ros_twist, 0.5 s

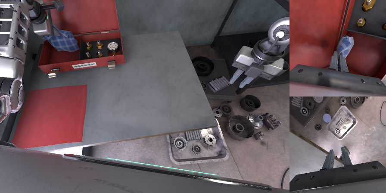R 445 -279 87, -1 0 -100, -39 -92 0, 24. L 596 464 107, 47 14 -87, -82 -28 -49, 4. Base. Head 8 60. Camera 106 9 496, 50 7 -87, 14 -99 0

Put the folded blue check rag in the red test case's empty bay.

right_twist: {linear: {x: 0.000, y: 0.000, z: 0.000}, angular: {x: 0.00, y: 0.00, z: 0.00}}
right_gripper: {position: 0.024}
left_twist: {linear: {x: -0.067, y: -0.016, z: -0.073}, angular: {x: -0.08, y: 0.25, z: 0.01}}
left_gripper: {position: 0.001}
cmd_vel: {linear: {x: 0.000, y: 0.000}, angular: {z: 0.000}}
head: {pan: 0.00, tilt: 0.00}
